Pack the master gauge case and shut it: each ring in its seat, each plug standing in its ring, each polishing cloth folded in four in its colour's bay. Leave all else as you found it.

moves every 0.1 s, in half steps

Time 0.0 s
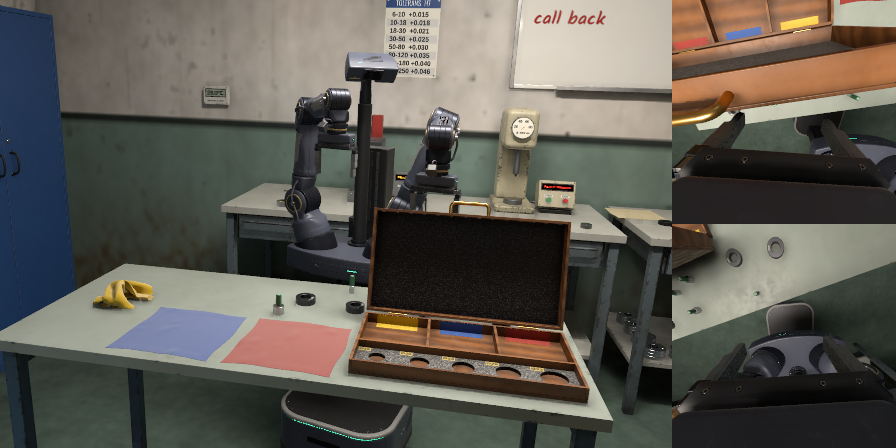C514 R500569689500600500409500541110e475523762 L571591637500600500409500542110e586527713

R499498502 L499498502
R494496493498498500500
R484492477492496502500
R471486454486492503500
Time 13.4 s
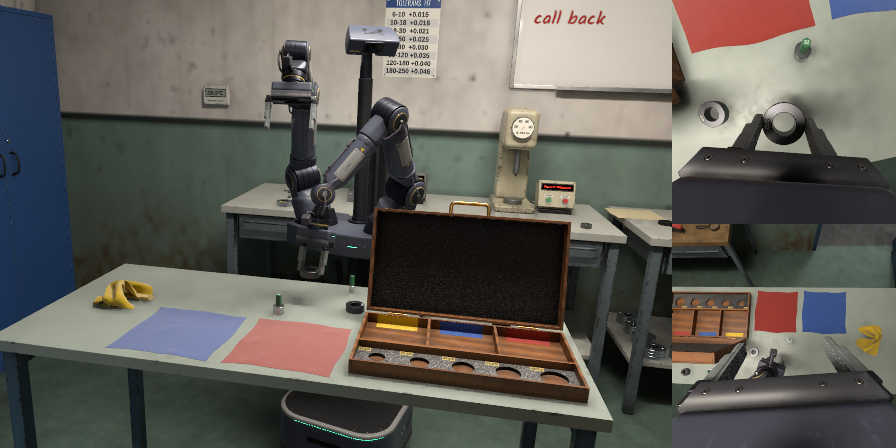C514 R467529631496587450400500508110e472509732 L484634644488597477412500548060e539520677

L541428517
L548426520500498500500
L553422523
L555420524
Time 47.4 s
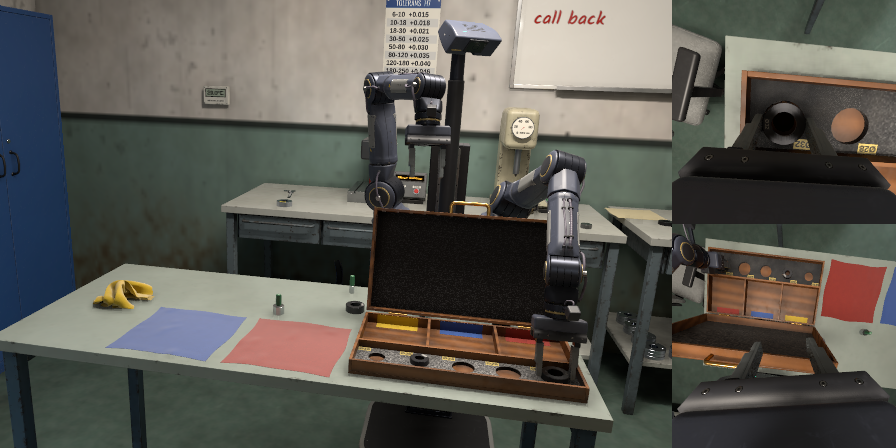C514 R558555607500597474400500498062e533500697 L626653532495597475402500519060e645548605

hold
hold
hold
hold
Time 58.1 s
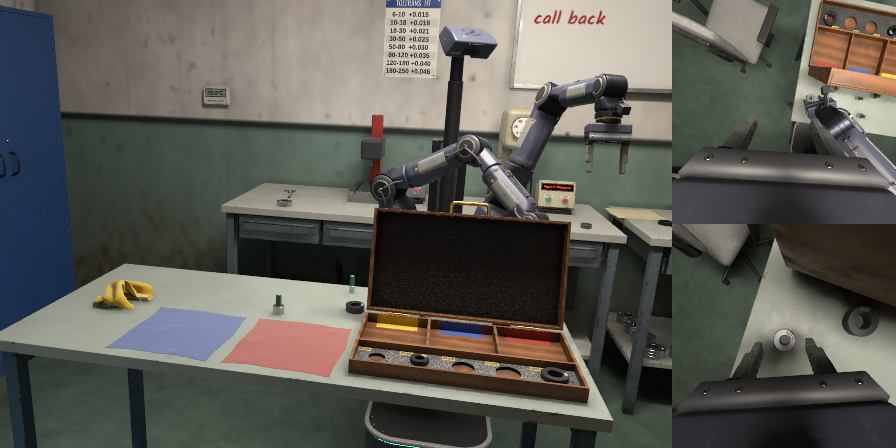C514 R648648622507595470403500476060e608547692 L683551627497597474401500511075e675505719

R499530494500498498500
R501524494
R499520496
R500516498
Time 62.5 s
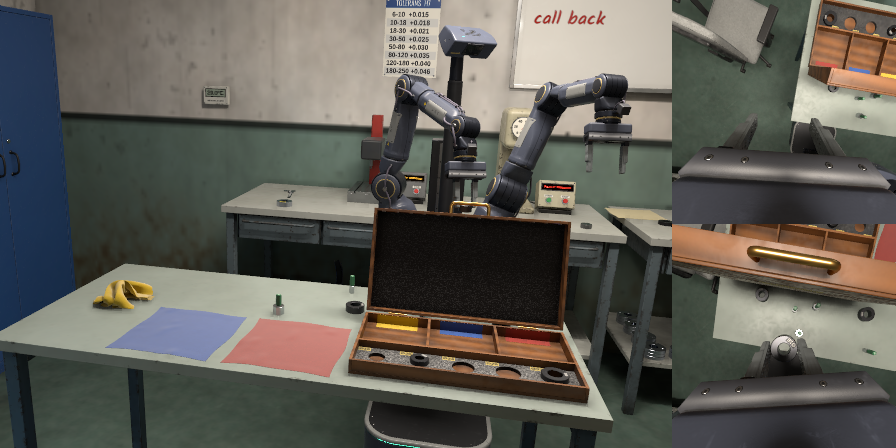C514 R593581646502595469400500493037e559501731 L683551627497597474401500511075e675505719

R413450496500510500500 L481510507
R413448498500508500500 L463520511500502500500
R414448500500508500500 L440536514500504500500
R414446502500508500500 L424548516498504500500
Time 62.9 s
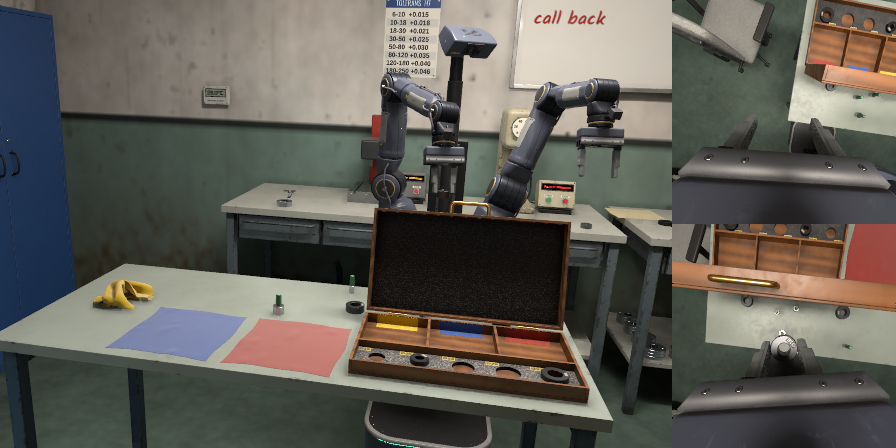C514 R575571645501595469400501499037e547499734 L677556628497597474401500512075e676505721

R410446503500510502500 L414554518498506500500
R412446502500508502500 L417552522
R414446500500508500500 L418554519500504500500
R414444500498508500500 L418554517500506500503
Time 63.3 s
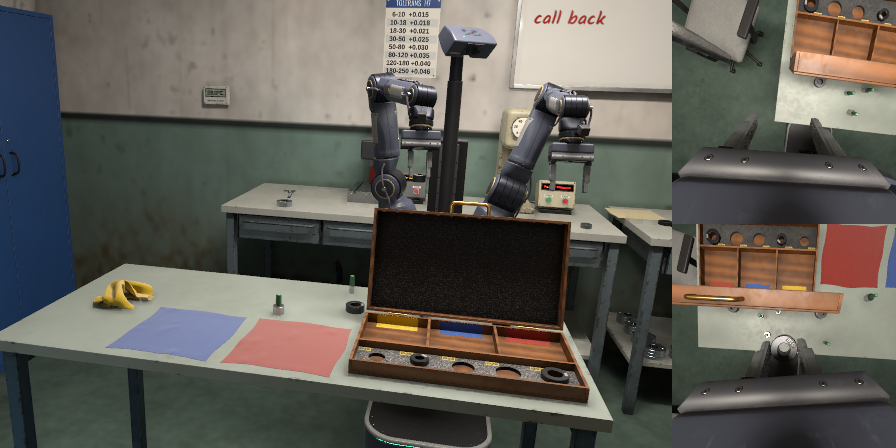C514 R557560645499595470400501505037e536500737 L660567631497596474401501515075e676505723

R414446500498510500500 L416554518
R416446501500508500500 L414554520498506500500
R414446500500508500500 L417556522
R418450501500508502500 L421554523500506502496
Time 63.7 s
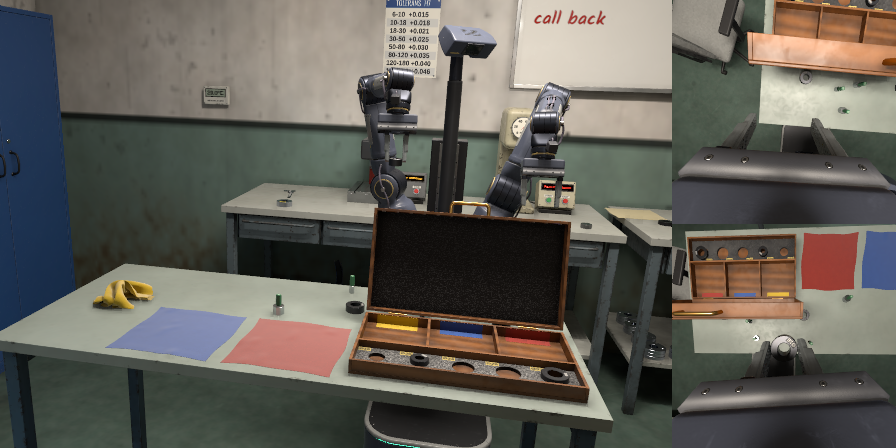C514 R540549644498595469401501511037e529501739 L642579635496596473402501519078e676505720

R433460502500508502500e501500498 L419554521500506502500
R453470501e506500499 L421554521
R476482502500502500500e504500499 L418556519498504500505
Re502500500 L418556517498506500500
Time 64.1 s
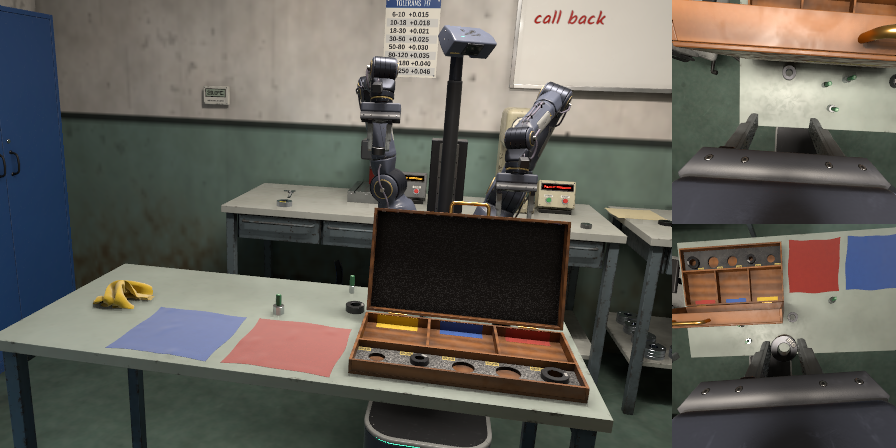C514 R529543644496595470401501515037e529501739 L626591638495596473402501522073e674505711

L416556518
L420552519500506502500
R500498502 L418552517500506502500
L417548513498504500500
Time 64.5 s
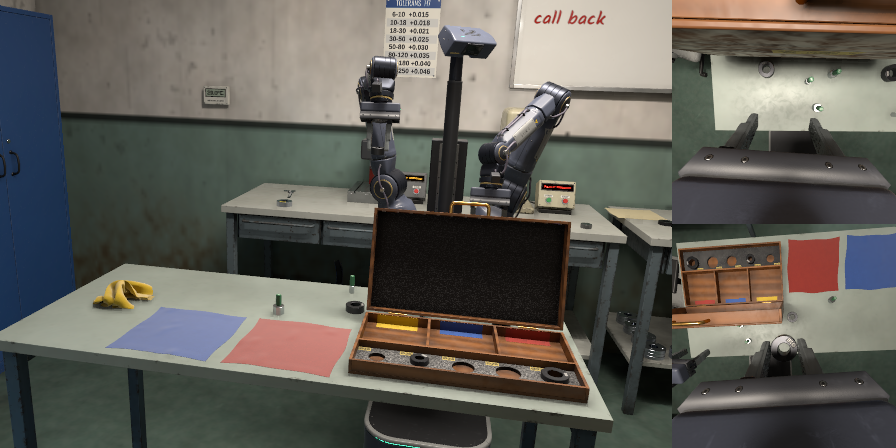C514 R529543644496595470401500515037e529501738 L609602641493596473403500526073e666505697

L412548510496504501500
L411544505495504503500
L410540501495502503500
L409538497495502503500
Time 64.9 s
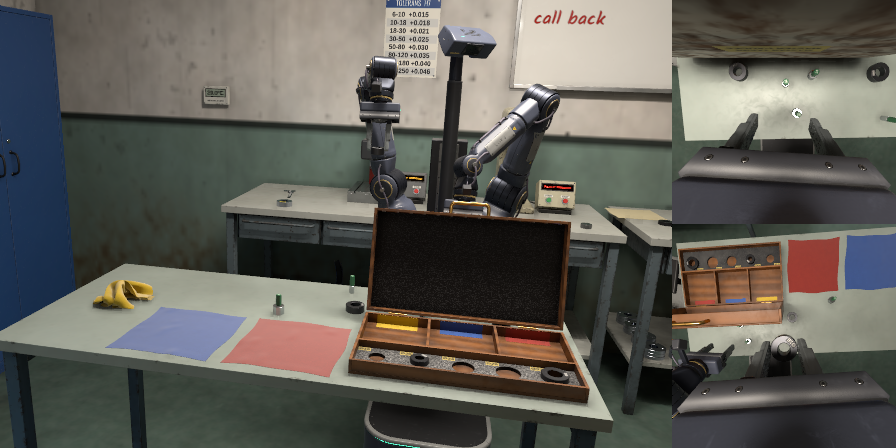C514 R529543644496595470401500515037e529501738 L592611642492595471404500528073e652507683

L410534494492502502500
L408532495493502504500
L409532497493502504500
L409532497493500504500
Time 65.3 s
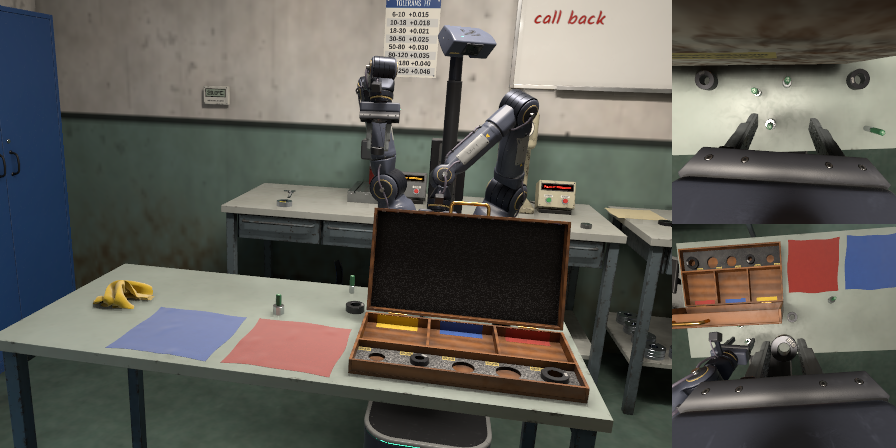C514 R529543644496595470401500515037e529501739 L571619641490594467404500529073e633512676

L408532495492502502500
L410530492492502502500
L408532493493502504500
L408532495493500504500
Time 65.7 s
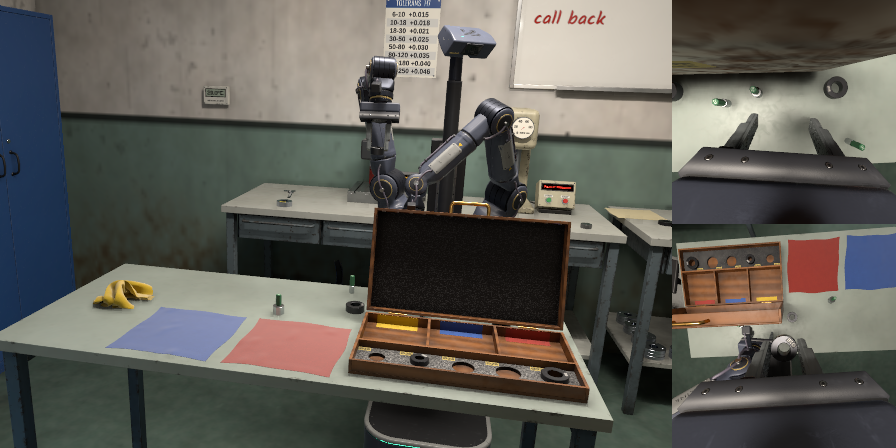C514 R528543644496595470401500515037e529501739 L552626639489592462404501530073e615519674

L406534495493502504500e421550494
L406534495493502504500e423556496
L408534493493502504500e426560501
L410534492492502502500e429562504
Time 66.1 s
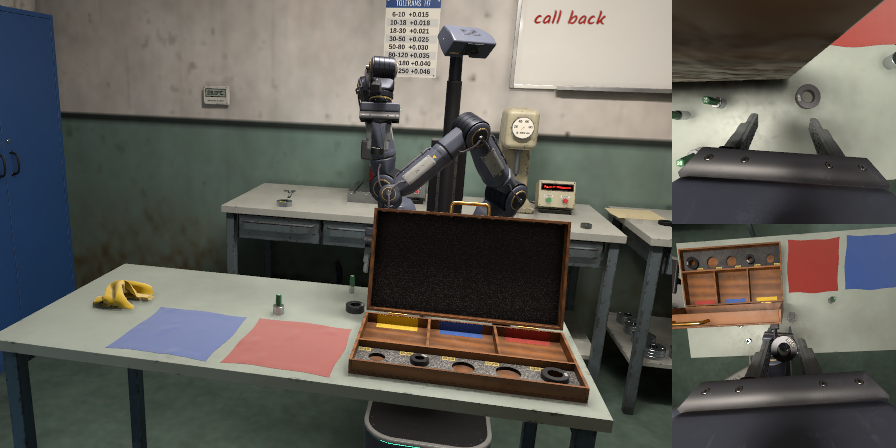C514 R528543644496595470401500515037e529501739 L532634638487590458405500530073e599531674

L429526494492502502500
L448518496
L474508496497500503500
hold
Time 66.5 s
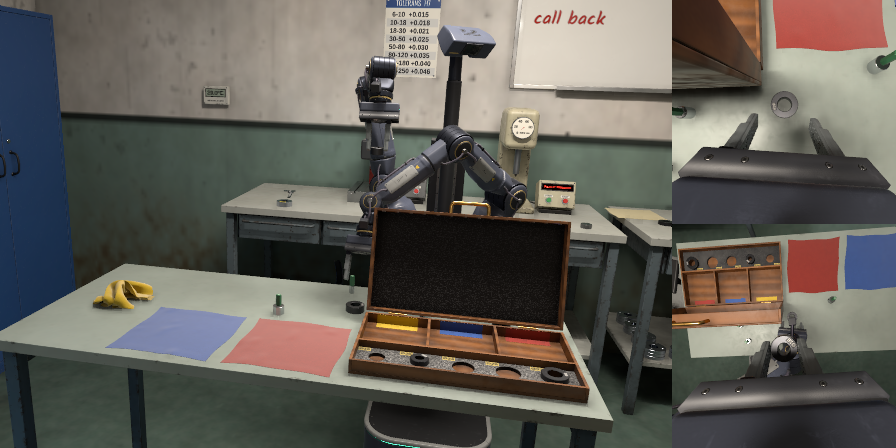C514 R528543644496595470401501515037e529501739 L520639637486588455405501531073e590539675

L502496500
hold
hold
hold
R505498503 L504498501
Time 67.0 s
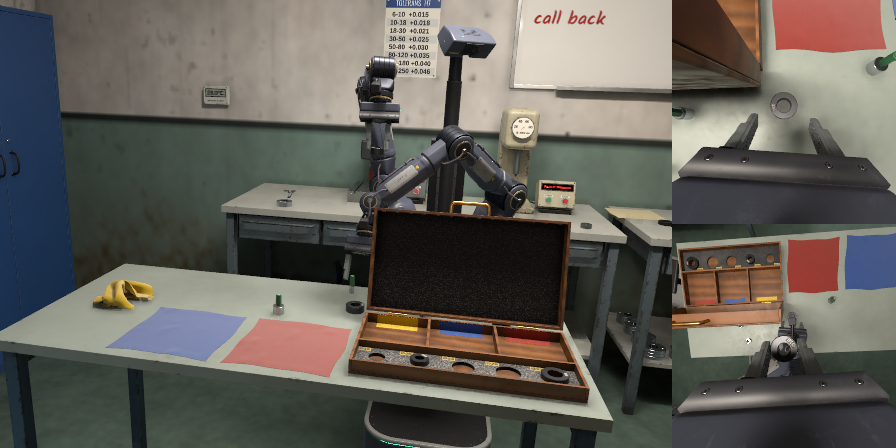C514 R528543644496595470401501515037e529501739 L520638636486588455405500531073e590539675

R507498503
R507498503 L504496501
hold
hold
hold
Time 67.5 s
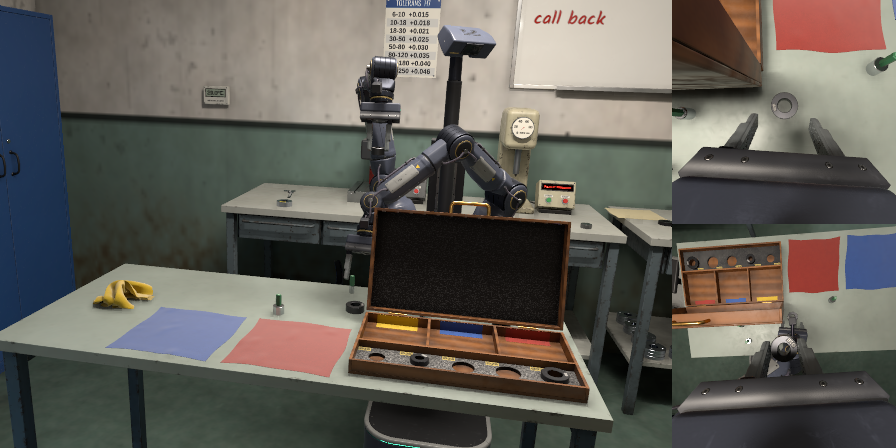C514 R529543644496595470401501515037e529501739 L520638636486588455405500531073e590539675

L501510496
L499524488
L495538481
L493546477
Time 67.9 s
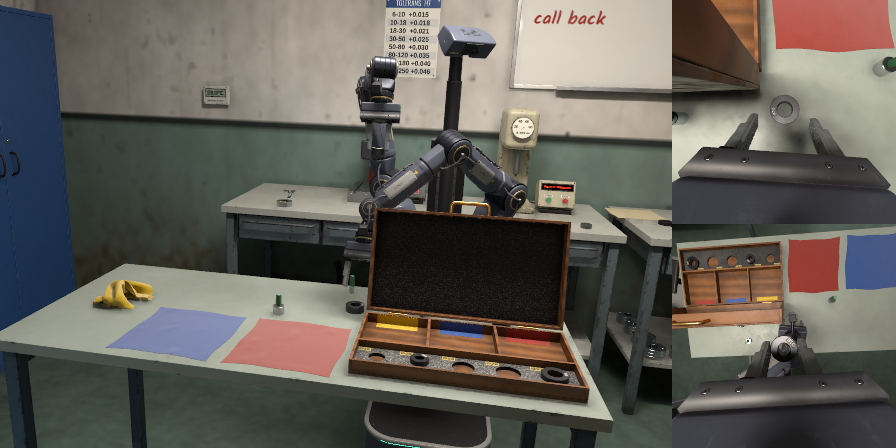C514 R529543644496595470401501515037e529501739 L519644633486588455405501531073e588543673

L494548477
L495546481
L496536484
L497530486
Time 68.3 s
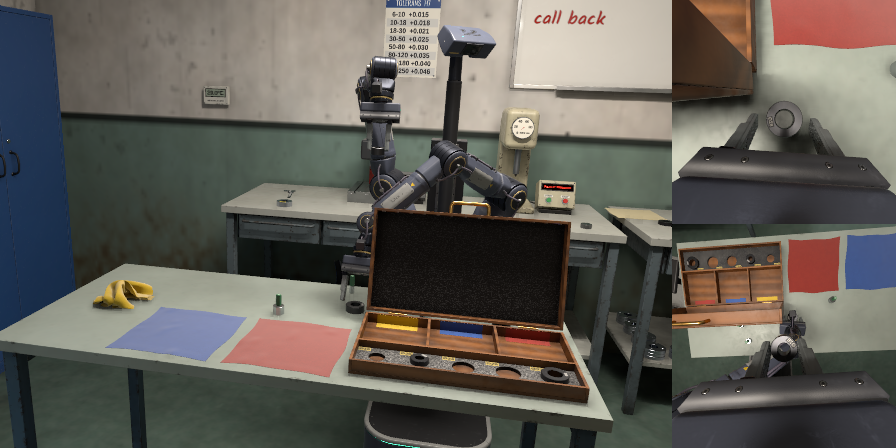C514 R529543644496595470401501515037e529501739 L518653629486588455405501531073e585551671

L499522488
L498514492
hold
hold
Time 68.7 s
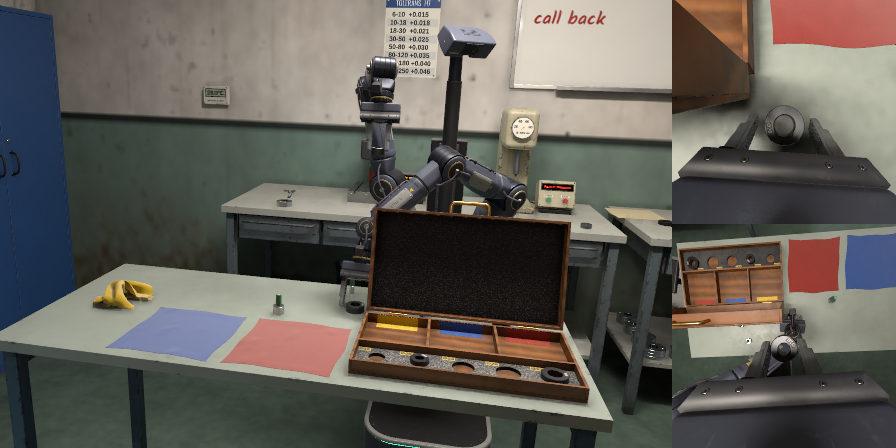C514 R529543644496595470401501515037e529501739 L517656627486588455405501531073e584554670

L502498501
L502498501502500500460
L502498501502500500460
L502498501500500502460
hold
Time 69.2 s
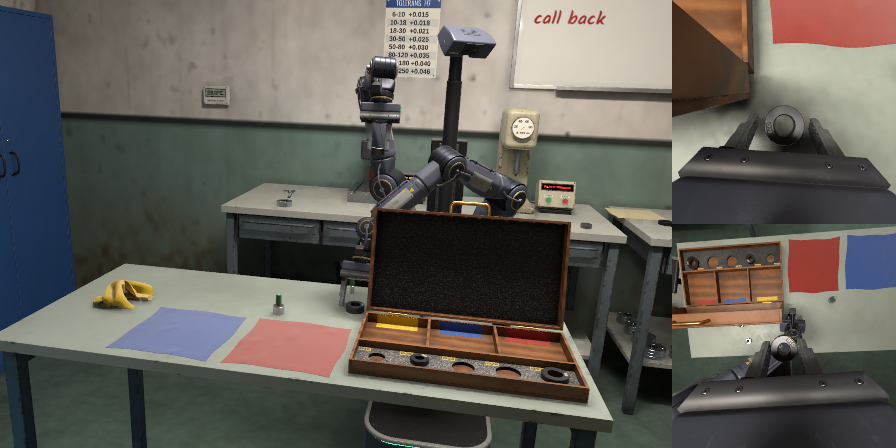C514 R529543644496595470401501515037e529501739 L517656627486588456405500531069e584554670

L502498501500500500460
L502498501500500500460
L502498501500500500490
L502498501500500500490
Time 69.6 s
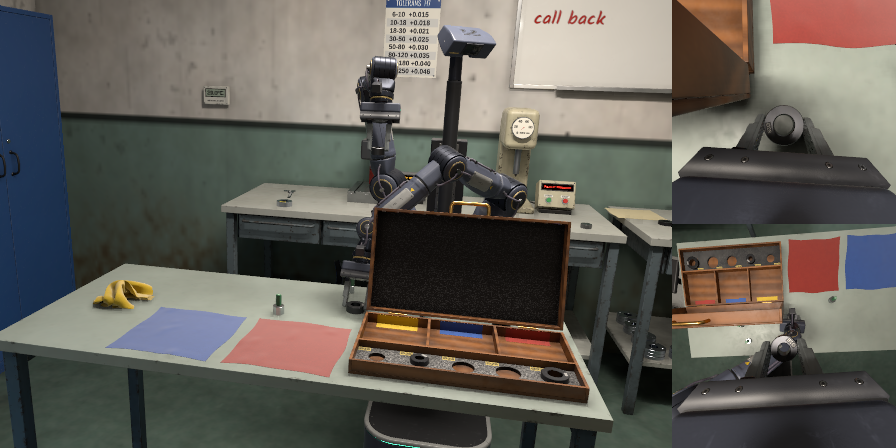C514 R529543644496595470401501515037e529501739 L517656627486588456405500531053e584554670

L502498501500500500490
hold
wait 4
L504486507
L506472515
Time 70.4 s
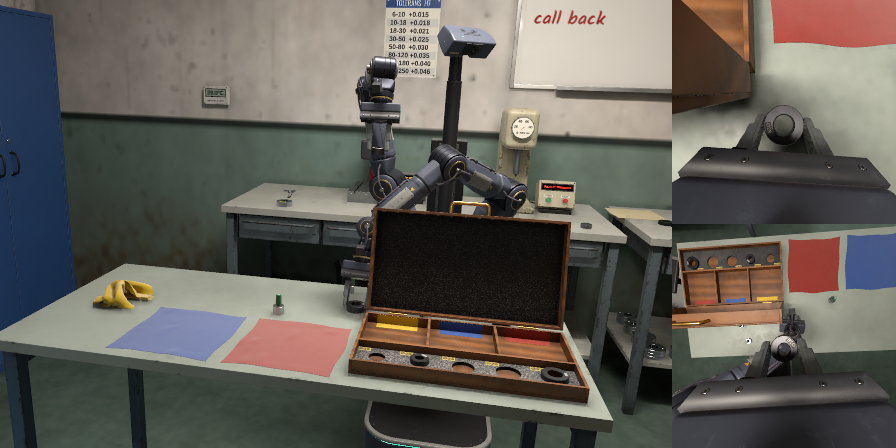C514 R529543644496595470401501515037e529501739 L517655628486588456405500531053e585553670

L507450523
L513438530e519452510
L518432533e526446512
L526436533e528446514
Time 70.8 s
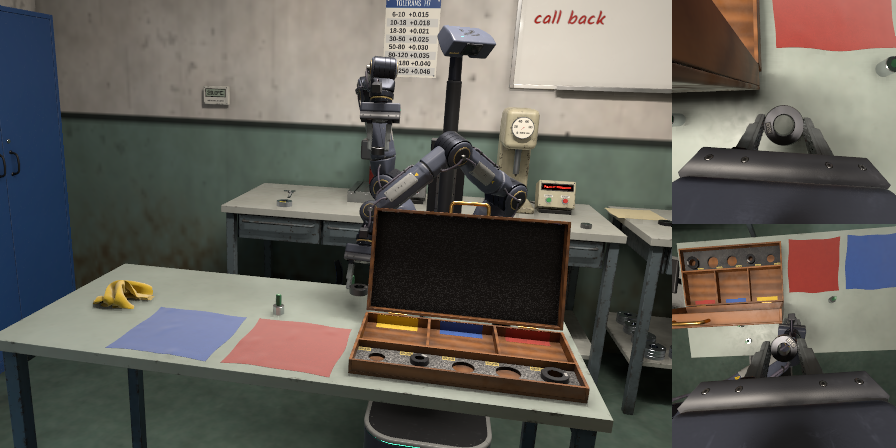C514 R529543644496595470401501515037e529501739 L520643634485588456405500531053e589544672

L537440528e534444513
L550442521
L561450516500498500500
L569456513
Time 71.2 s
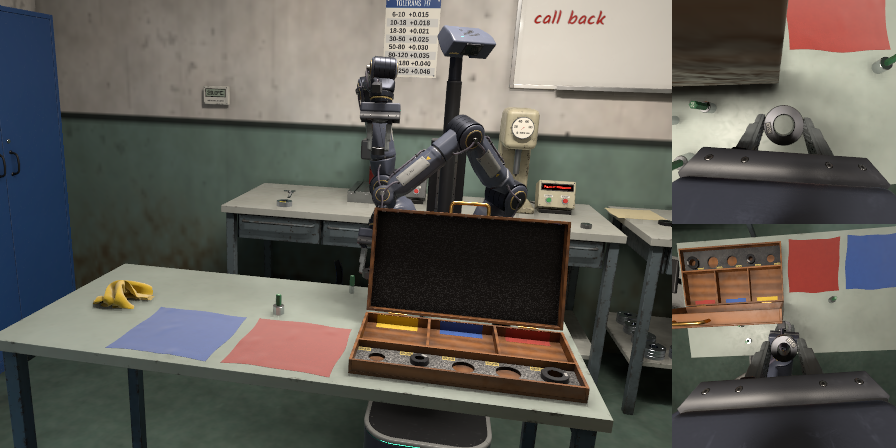C514 R529543644496595470401501515037e529502739 L529633638485588455405500531053e597531675

L578458510
L588460506500498498500
L592460505
L594462507500496500500
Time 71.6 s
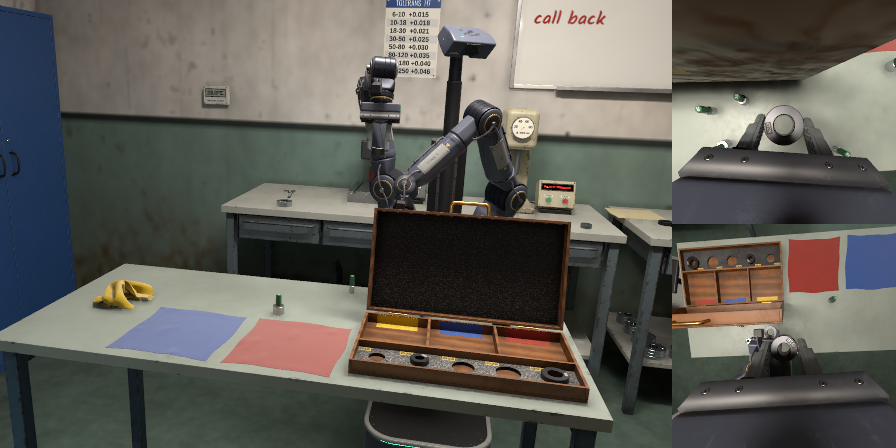C514 R529543644496595470401501515037e529502739 L548624640486588455405500530053e610520678

L594462509
L597462510
L593462513500498498500e582462518
L595460510
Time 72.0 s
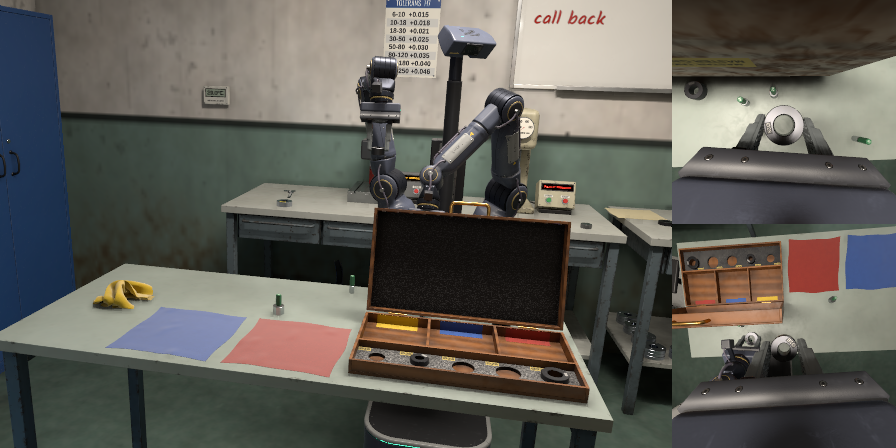C514 R529543644496595470401501515037e529501739 L567617642487588455404500528053e626511682

L592460507500498500500
L594458505
L589454504500498500500
L586450500
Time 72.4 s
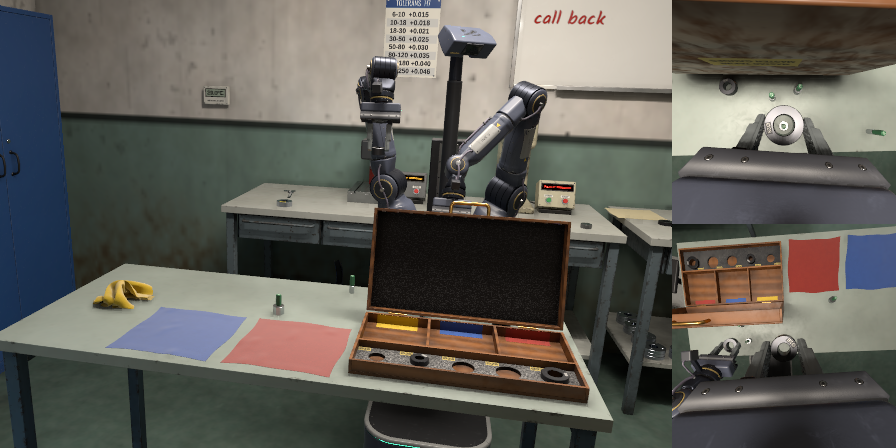C514 R529543644496595470401501515037e529501739 L585608642487588455404500527053e646505689

L577446496500496498500
L572438491
L565432489500496500500
L560428486
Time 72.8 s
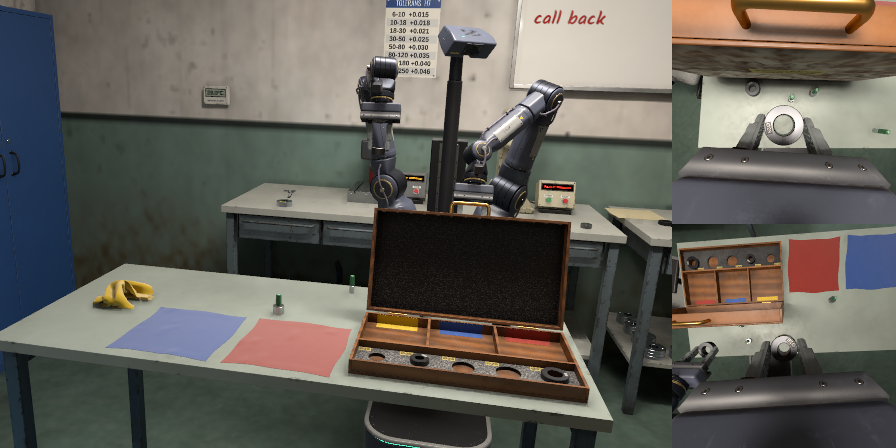C514 R529543644496595470401501515037e529501738 L600596640488588455403500525053e663503700

L553420481500496500500
L548414478
L544412475500496498500
L543412473498496500500
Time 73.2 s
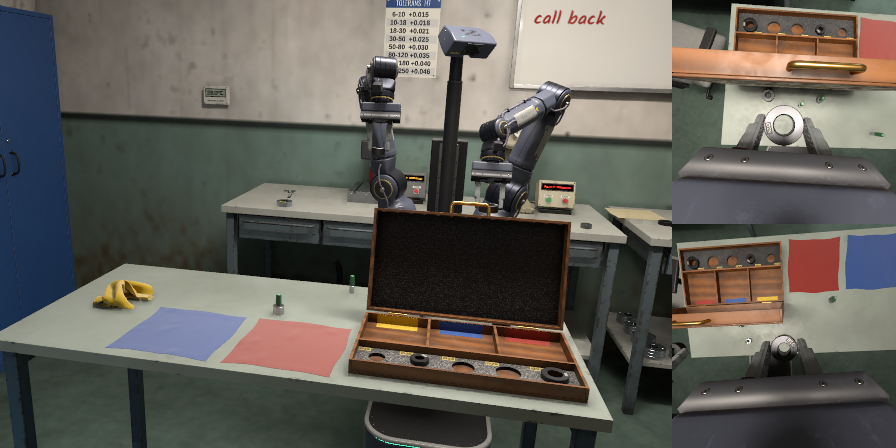C514 R529543644496595470401500515037e530501738 L610579636490589455403500523053e672504710

L542412476498496500500
L544408475
R501498504 L544412475500496500500
L544416475500496500500
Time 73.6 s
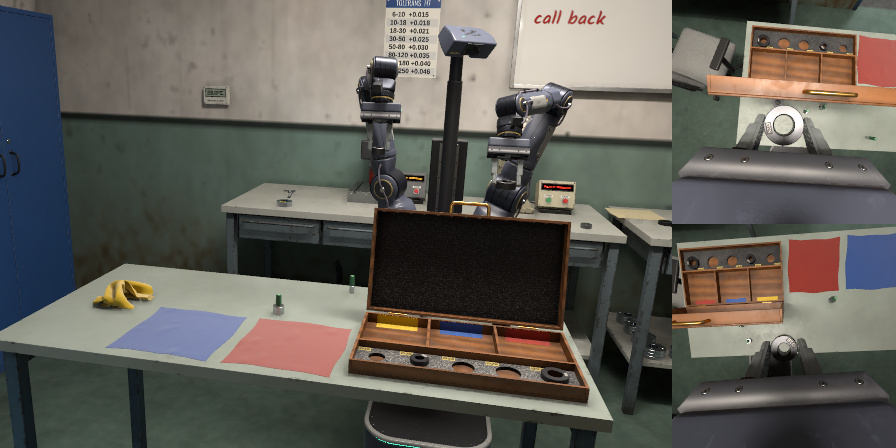C514 R529543644496595470401500515037e530501738 L619561630490589454402500520053e676505715

L535432483
L525446492
L514470497
hold
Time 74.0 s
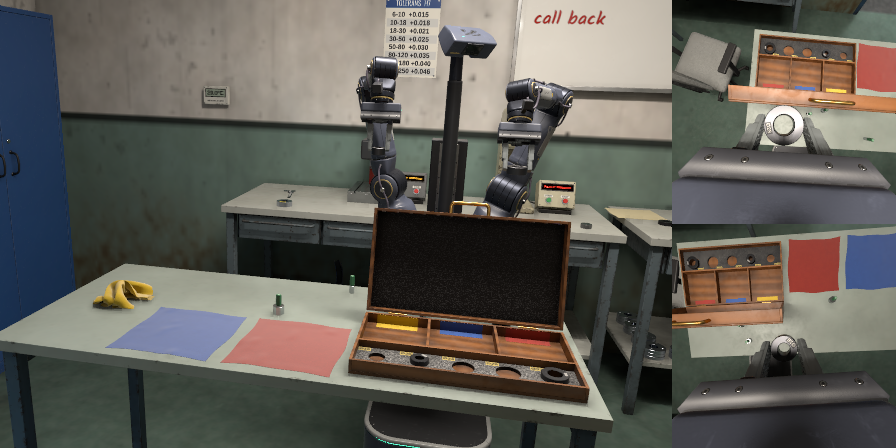C514 R529543644496595470401500515037e529501739 L623552628491588454402500520053e677505716

hold
hold
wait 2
L499498504
L497498505
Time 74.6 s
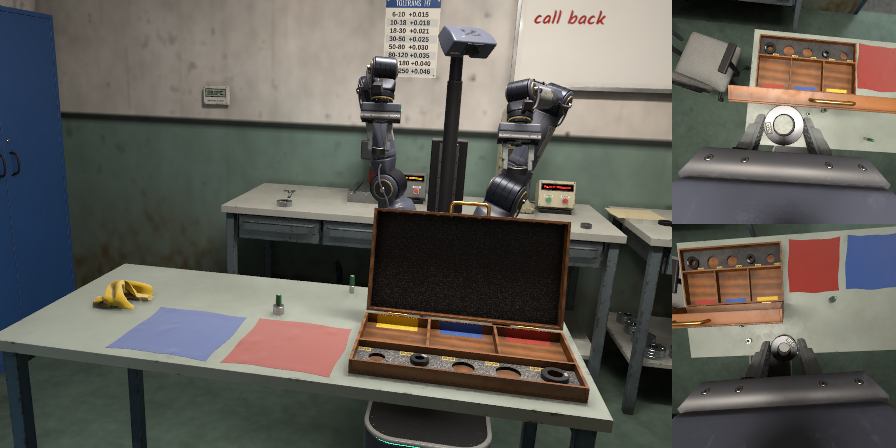C514 R529543644496595470401500515037e529501739 L623552628491588454402500520053e677505716

hold
hold
hold
B504499500
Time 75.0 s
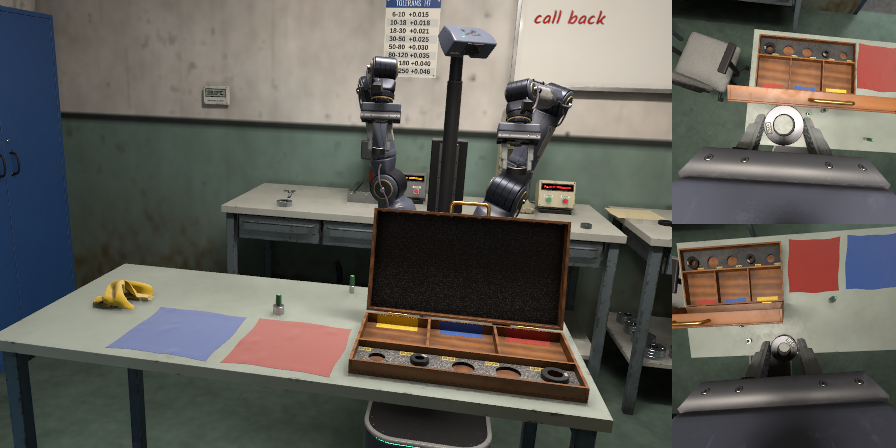C514 R529543644496595470401500515037e529501738 L623552628491588454402500520053e677505716

B515498500
L500498500500498500500 B530495500
B544493500
B554491500
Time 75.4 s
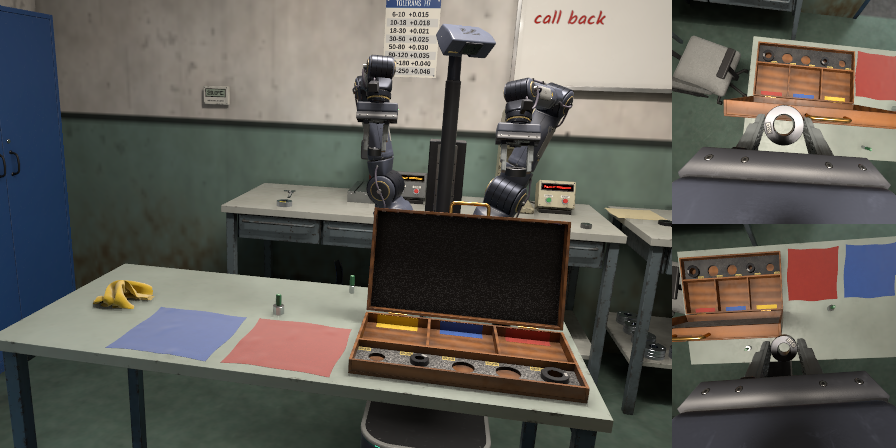C514 R525543631496595470401500515037e526501728 L618552616491588454402500519053e673505706

B557490500
B557490500
B550492500
B537494500
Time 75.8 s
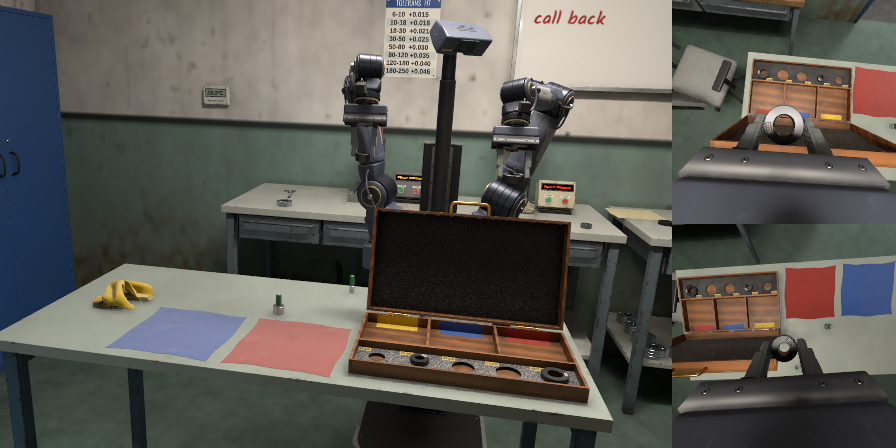C514 R516544609496595470401501515037e518501707 L610553593491589455402500519053e665505684

B522496500
R505494511498500500500 L503494512
hold
hold
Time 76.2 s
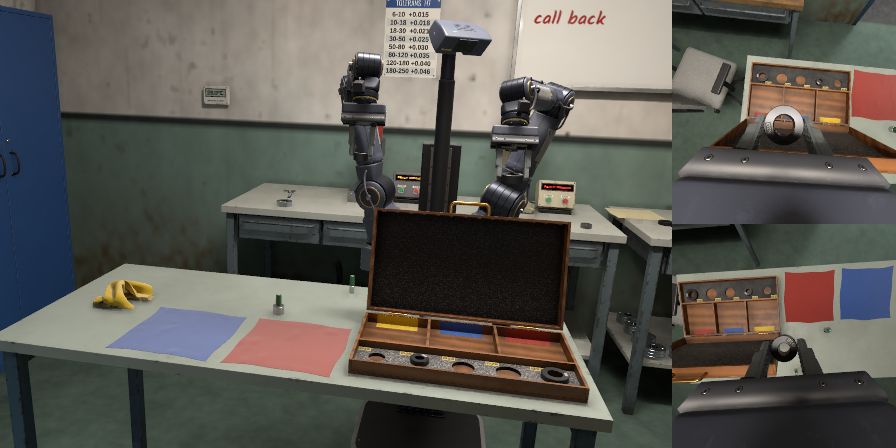C514 R516543608496595469401500515037e514502702 L609552592491588454402500519053e663505680

hold
hold
hold
hold
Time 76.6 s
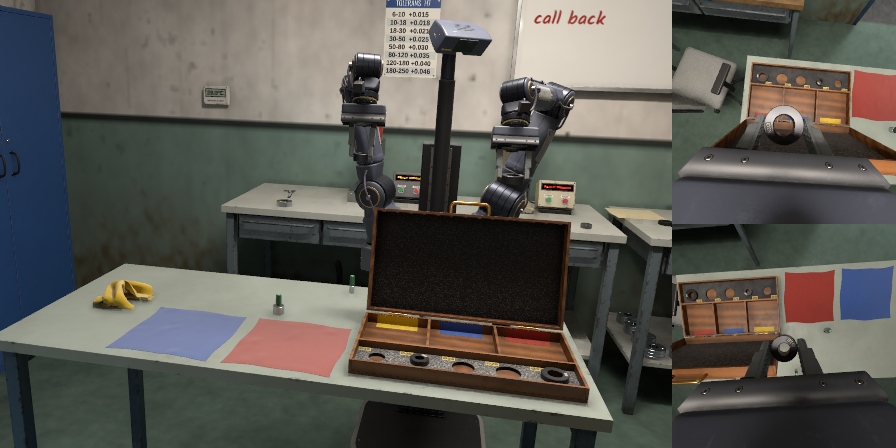C514 R515543607496595470401500515037e515501701 L609552591491588454402500519053e663505679

hold
hold
hold
R503508487 L497504486
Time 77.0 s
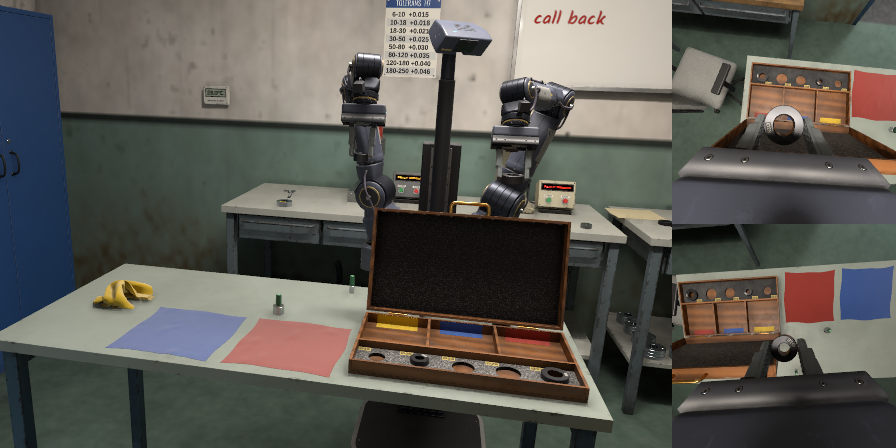C514 R515543607496595470401501515037e515501701 L609552591491588454402500519053e663505679

R507522470 L494510466
R510538446 L492520440
R513546431 L488528425
R513552425500498500500 L487534419
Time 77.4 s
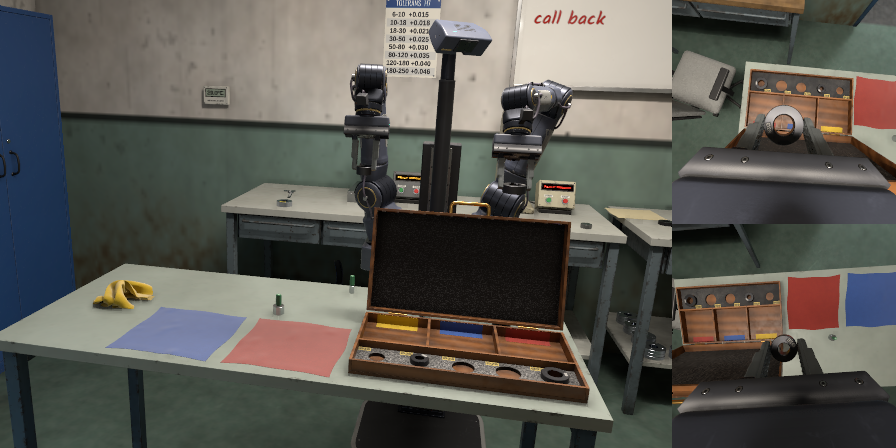C514 R518552595496595470401500515037e525500692 L607558578491589455402500519053e657504671

R514554427 L489534420
R513556433 L489540429
R514560439 L491548434
R513564441 L489556443
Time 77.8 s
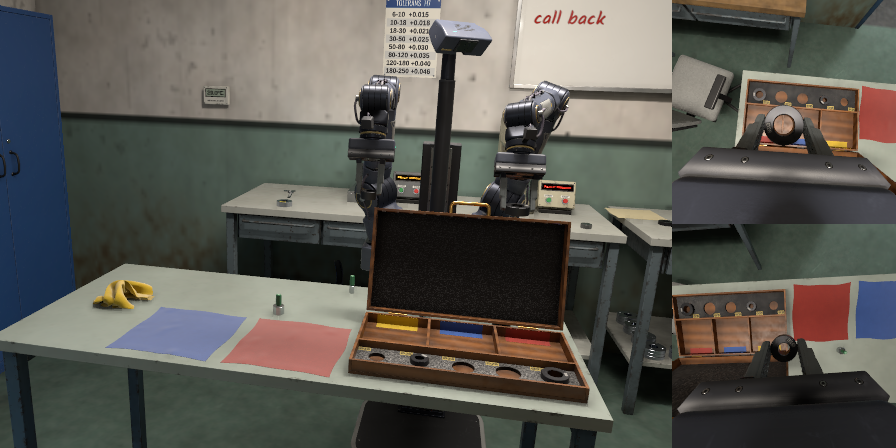C514 R520564580496595471401500514037e534503677 L605567562491589455402500519053e650505657

R512566448 L490560451
R512572454 L490568457
R511578458e522526444 L493574463498500500500
R509582461e520528444 L492578467
